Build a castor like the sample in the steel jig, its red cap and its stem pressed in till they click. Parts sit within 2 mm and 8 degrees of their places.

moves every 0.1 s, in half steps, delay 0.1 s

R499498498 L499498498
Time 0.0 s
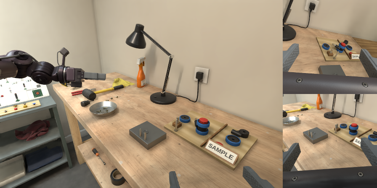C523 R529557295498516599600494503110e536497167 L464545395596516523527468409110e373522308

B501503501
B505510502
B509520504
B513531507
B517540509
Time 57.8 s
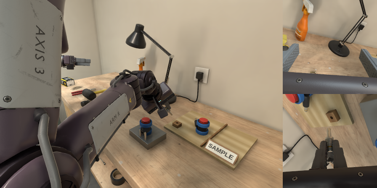C523 R524575383544571555425563479009e476533267 L423545472593516534537468413110e343522375

R455498466458444450500e559476478
R458500466457444453500
R457504465457444453500
R455506466457444453500
R454508464455444454500
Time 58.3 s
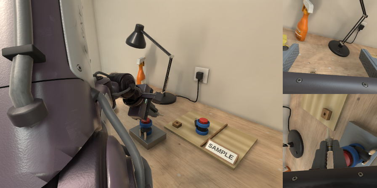C523 R511575374548571552484565426009e490527261 L423545472593516534537468413110e343522375

R454512464454444455500
R451516463454444455500
R448522461454444455500e464508498
R448534461456448459500e460506495
R450550464462456466500
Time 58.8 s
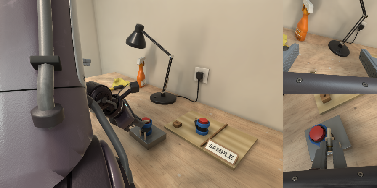C523 R498580364552571547549521415009e488528261 L423545472593516534537468413110e343522375

R465554474474470478500
R484548488488486491500
R498532497
R502514499
hold
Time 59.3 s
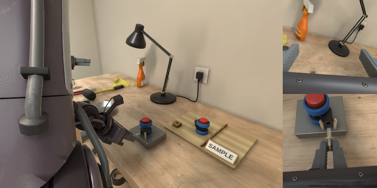C523 R492592360554571546565500424009e485529262 L423545472593516534537468413110e343522375

hold
hold
R506498503
R513498506
R514500508
R514500508
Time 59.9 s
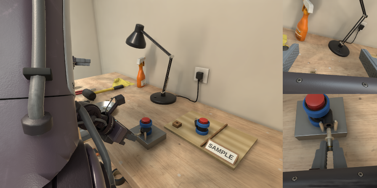C523 R492592361553571546565500424009e485529262 L423545472593516534537468413110e343522375

R515500510
R515498510
R514498508
R512498509
R512500509
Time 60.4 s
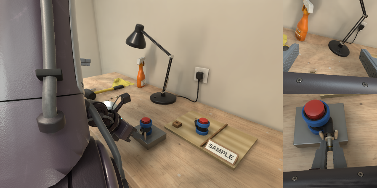C523 R497592364553571545565500424009e487530264 L423545472593516534537468413110e343522375

R511500507
hold
hold
hold
R503500501
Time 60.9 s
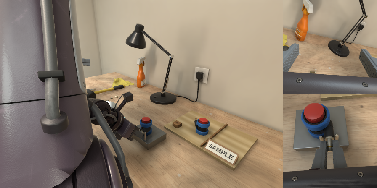C523 R498592365553572545565500424009e488530265 L423545472593516534537468413110e343522375

R502500499
R501500497
R501500497502502499515
hold
R501500497500500500500
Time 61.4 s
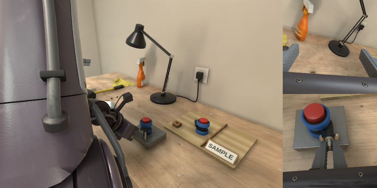C523 R498592365553571546565500424009e487530265 L423545472593516534537468413110e343522375

hold
hold
hold
R498496497
R497486490498500504500
R496472481495500507500
